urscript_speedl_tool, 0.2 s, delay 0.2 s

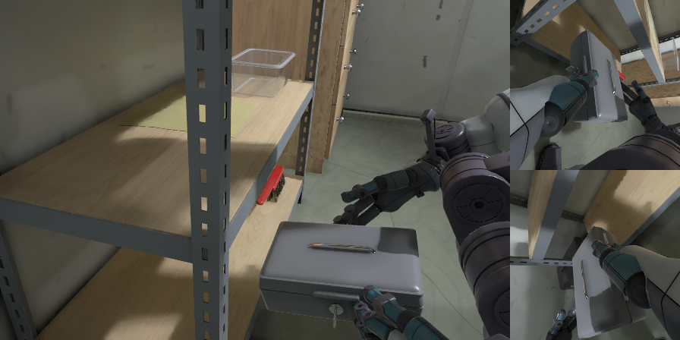R 260 371 557, -27 2 -96, -74 63 22, 37, tips 72 128 92, 37 177 119, 7 192 122. L 275 387 376, 63 4 78, 66 -55 -51, 34, tips 72 -128 92, 37 -177 120, 6 -189 127. Camera 757, 2 45 89, 100 -4 0

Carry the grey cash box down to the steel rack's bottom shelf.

speedl(in_tool([-0.071, 0.057, -0.010, 0.00, 0.00, 0.00]), a=5) # right
rq_move(208) # right
set_thumb([0.000, 0.000, 0.000]) # right
set_index([0.000, 0.000, 0.000]) # right
set_middle([0.000, 0.000, 0.000]) # right
speedl(in_tool([-0.079, -0.047, -0.002, 0.00, 0.00, 0.00]), a=5) # left
rq_move(213) # left
set_thumb([0.000, 0.000, 0.000]) # left
set_index([0.001, -0.006, -0.004]) # left
set_middle([0.002, -0.004, -0.006]) # left
